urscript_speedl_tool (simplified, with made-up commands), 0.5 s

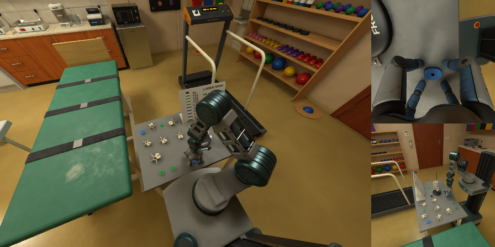R 56 844 344, 0 100 0, -53 0 -85, 62, tips 0 -40 158, 40 0 158, 0 40 157, -40 0 157. Base. Head -22 52. Camera 861, 0 78 62, 100 0 0

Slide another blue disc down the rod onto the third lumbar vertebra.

speedl(in_tool([0.000, 0.000, 0.000, -0.01, 0.00, 0.00]), a=5)
rq_move(184)
set_thumb([0.000, 0.018, 0.000])
set_index([-0.019, 0.000, 0.000])
set_middle([0.000, -0.020, -0.001])
set_ring([0.018, 0.000, 0.000])
set_base([0.000, 0.000, 0.000])
set_head([0.00, 0.00])
